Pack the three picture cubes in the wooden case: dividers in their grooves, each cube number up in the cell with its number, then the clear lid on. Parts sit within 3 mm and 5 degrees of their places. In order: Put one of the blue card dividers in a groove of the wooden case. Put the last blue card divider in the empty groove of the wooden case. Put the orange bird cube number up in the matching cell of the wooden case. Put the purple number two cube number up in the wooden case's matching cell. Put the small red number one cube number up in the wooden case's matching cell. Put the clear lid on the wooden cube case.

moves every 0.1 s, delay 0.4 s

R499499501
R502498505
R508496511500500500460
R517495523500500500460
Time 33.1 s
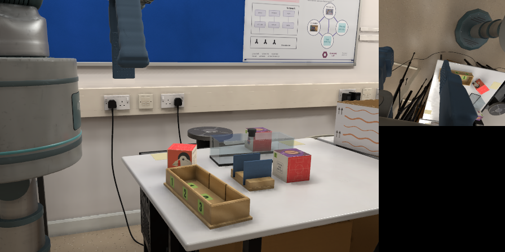C512 R477508375500600500469500595090e433370418

R527495535500500500460
R534498543500500500476
R538501545
R538505545
R537508545
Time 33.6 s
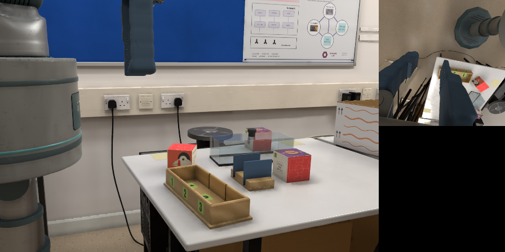C512 R482507381499600500469500595040e434370420

R536510545
R536512545500500501500
R536514545499500502500
R536517545499500503500
R534519543500499503500
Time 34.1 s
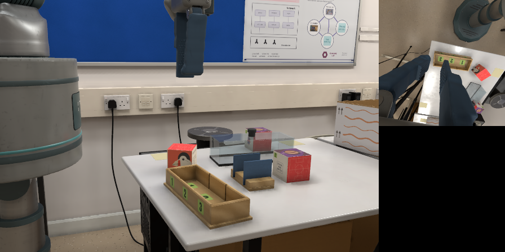C512 R501509404499600499469500595027e445372430

R534522541500499503500
R533525540499500503500
R532528539499500503500
R530532537499500503500
R527535534499500503500
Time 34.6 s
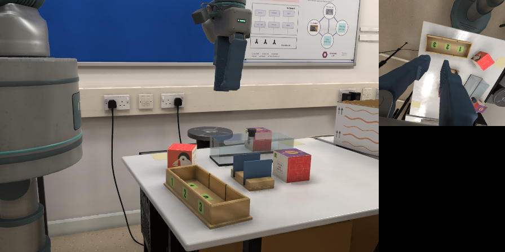C512 R520518426493600498469500595027e461381440

R523540530499500503500
R520545525499500503500
R515550519499499503500
R510551513499499503500
R505542508
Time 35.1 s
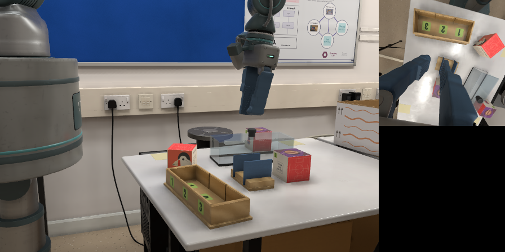C512 R536534444486599495469500595027e478399450

R501528504500500500500
R500513501
R499505500
hold
hold
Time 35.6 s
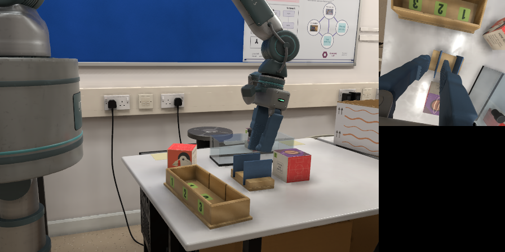C512 R542558452480598493468500595027e490423456

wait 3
R498497500
hold
R498497501
hold
hold
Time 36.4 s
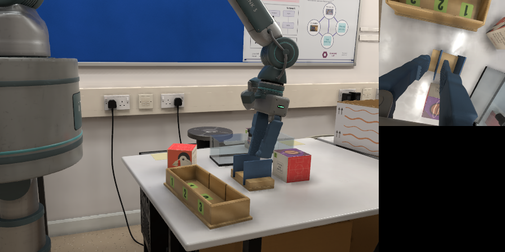C512 R542560452481598493468500595027e491426456

R499507500
R499515499500501500500
R499522498
R500522497
R499517497500500500500
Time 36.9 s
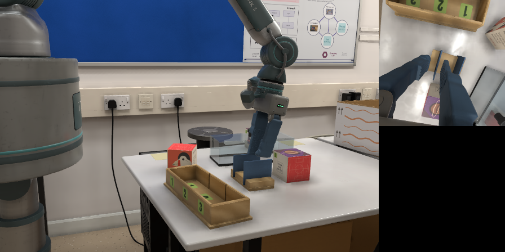C512 R542560452481598493468500595027e491425456

R499510497
hold
R499500500
hold
R499499500500500500473
